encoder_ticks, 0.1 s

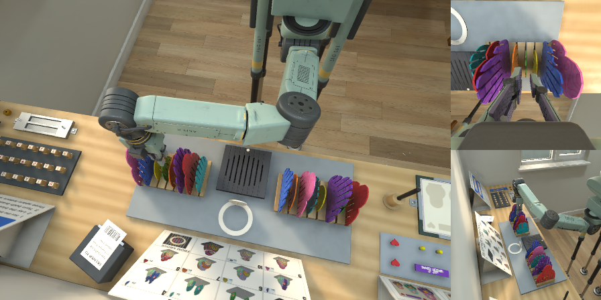R joints -6 109 79 81 72 104 100, 663 -335 974, 0 0 -100, 2 -100 0, 15. Torso joints 580. Camera 870 -55 1650, -36 -14 -92, -22 97 -6
1981,3293,2944,2969,2867,3226,3184,15,580

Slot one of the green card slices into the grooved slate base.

1972,3270,2958,2998,2882,3201,3174,15,580
